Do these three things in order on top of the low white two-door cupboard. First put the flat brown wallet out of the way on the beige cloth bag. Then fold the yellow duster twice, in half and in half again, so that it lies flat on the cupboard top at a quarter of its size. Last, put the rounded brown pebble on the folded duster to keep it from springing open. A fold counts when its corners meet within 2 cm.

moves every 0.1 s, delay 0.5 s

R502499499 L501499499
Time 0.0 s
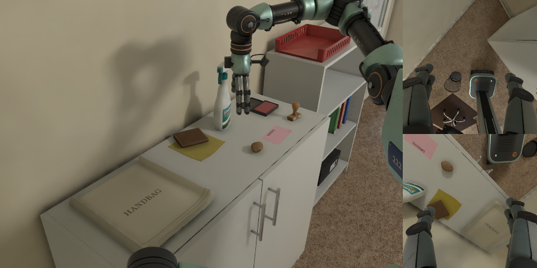C532 R527630503500600500509500400126t500425646i512574647m488574647e603567527 L480666322500600500491500600126t500575645i512426647m488426647e555634329

hold
R501500497499499501500
R500503494497499502500
R498506491495498502500
R496508488493497503500
R493509484492496504500 L502499499
R492511479490495506500
R491511476488495507500
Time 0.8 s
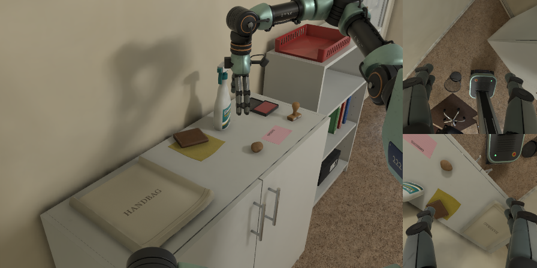C532 R526631502499600499510499400126t500425646i512574647m488574647e603567527 L480666322500600500491500600126t500575645i512426647m488426647e555634329

R490512473485495508500
R489512471484495509500
R487511467483495511500
R486508465482496512500
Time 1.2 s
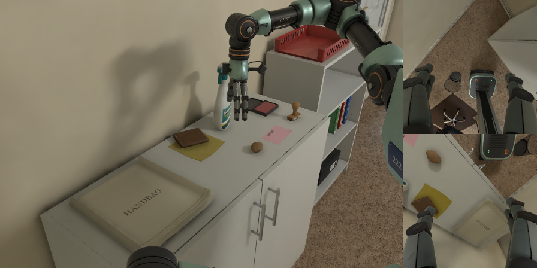C532 R523635497495599488515489402126t500425646i512574647m488574647e602570528 L480666322500600500491500600126t500575645i512426647m488426647e555634329

R485505464481497513500
R484503463479498514500e499525504
R484499466479500515500e499528501
R483494468479502516500e502532502
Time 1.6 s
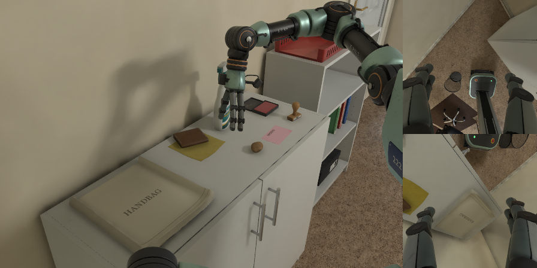C532 R517640484485593466524470408126t500425646i512574647m488574647e602579530 L480666322500600500491500600126t500575645i512426647m488426647e555634329

R482490471478505517500e502535502
R480486476478507517500e505535498
R480484482479510517500e504535498
R480483489480513516500
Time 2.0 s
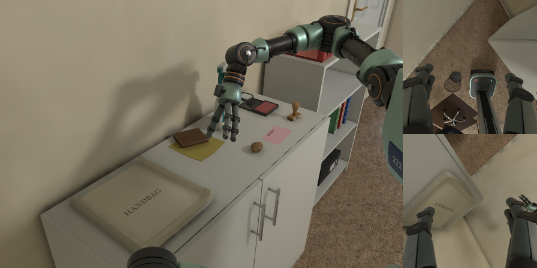C532 R509642469470575441536452420126t500425646i512574647m488574647e601590532 L480666322500600500491500600126t500575645i512426647m488426647e555634329

R479482497480516515500
R480486505481519513500
R481488513483521511500
R483491519485523508500
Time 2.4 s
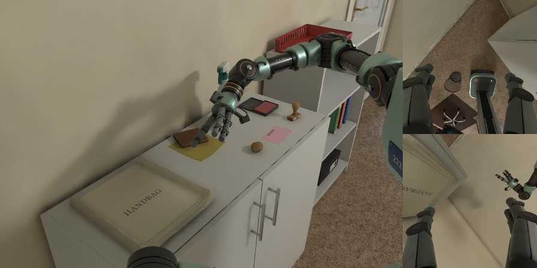C532 R500637457450545425543438434126t500425646i512574647m488574647e602603532 L480666322500600500491500600126t500575645i512426647m488426647e555634329

R485493525485525504500
R487493529486525500500
R489493529488523496500
R491496529490521493500
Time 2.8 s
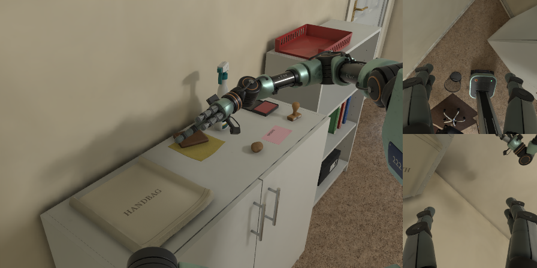C532 R490630457427512433542430442126t500425646i512574647m488574647e605617530 L480666322500600500491500600126t500575645i512426647m488426647e555635329

R495499526492518490500
R499503523494517488500
R502508521496516485500
R506514518497514483500
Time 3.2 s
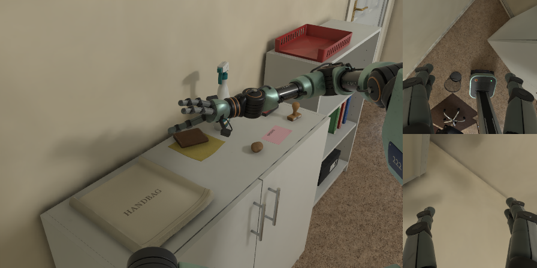C532 R482627469408498462525419446126t500425646i512574647m488574647e607626528 L480666322500600500491500600126t500575645i512426647m488426647e555634329

R510517514498511482500
R515521511499509480500
R519522508500508479500
R522522507501507478500
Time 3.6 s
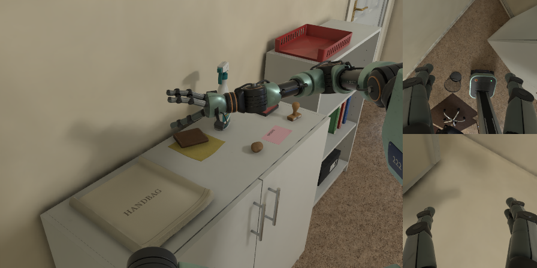C532 R479629481401510487497412453126t500425646i512574647m488574647e606625528 L480666322500600500491500600126t500575645i512426647m488426647e555634329

R524522508502506477500
R523519510504504479500
R521516511504503481500
R518512512504503483500
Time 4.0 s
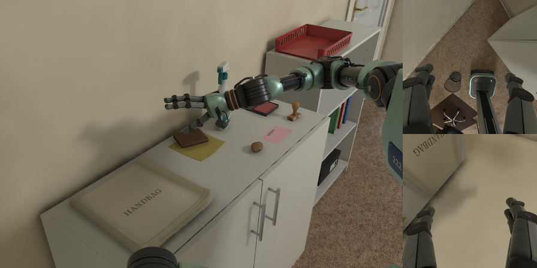C532 R483638487407537502466416457126t500425646i512574647m488574647e604621529 L480666322500600500491500600126t500575645i512426647m488426647e555634329

R516510511504503485500
R513508510504502486500
R511506509503501488500
R511505507502500489500
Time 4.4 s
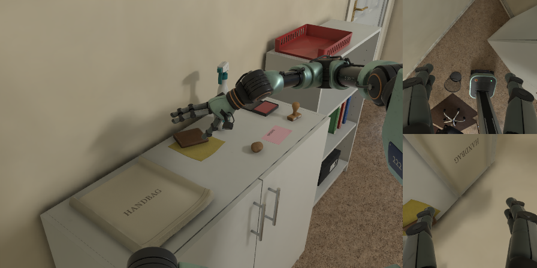C532 R492648491423563510439433458126t500425646i512574647m488574647e603621529 L480666322500600500491500600126t500575645i512426647m488426647e555635329

R511505505502499489500
R509504502502499490500
R508503501501499492500
R508502500500498493500
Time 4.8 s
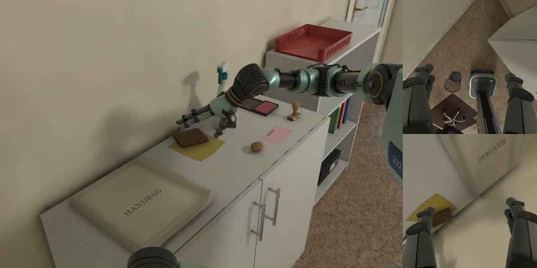C532 R498653495439578516425450457126t500425646i512574647m488574647e600627526 L480666322500600500491500600126t500575645i512426647m488426647e555635329

R507501500500498494500
R506501499500499495500
R505500499501499497500
R503500499501499498500
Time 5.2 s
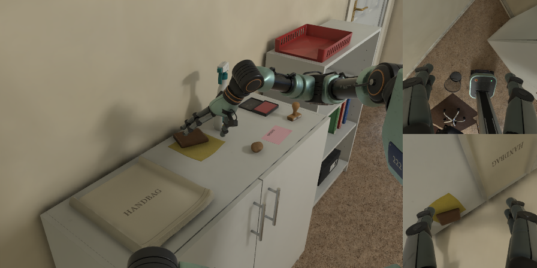C532 R501656497451586517419463455126t500425646i512574647m488574647e596633523 L480666322500600500491500600126t500575645i512426647m488426647e555635329

R503499499
hold
hold
hold
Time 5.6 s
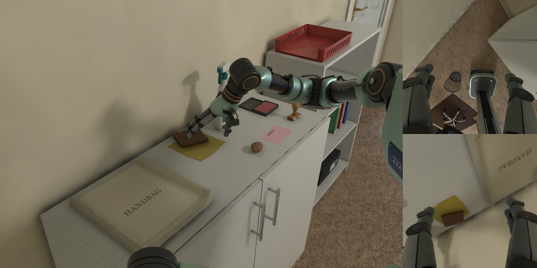C532 R504657497458589516417469453126t500425646i512574647m488574647e594635521 L480666322500600500491500600126t500575645i512426647m488426647e555635329

hold
hold
R503498499
hold
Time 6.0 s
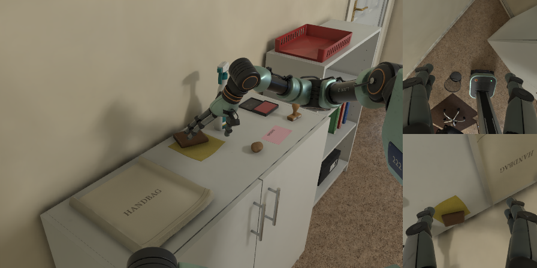C532 R504657497459590516417471452126t500425646i512574647m488574647e593636520 L480666322500600500491500600126t500575645i512426647m488426647e555635329

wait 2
R497502513499500496500
R491506528497500492500
R486510541496500489500
R484512548496501487500
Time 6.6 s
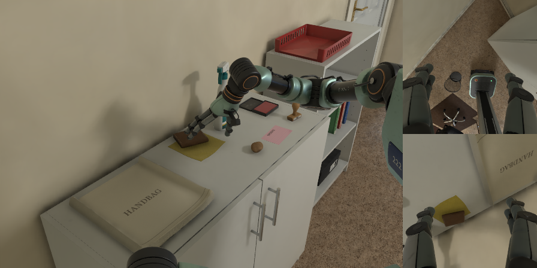C532 R504657497459590516417471452126t500425646i512574647m488574647e593636520 L480666322500600500491500600126t500575645i512426647m488426647e555635329

R484512548496501487500
R484512546496500487500
R487510539497500489500
R490508530499500492500
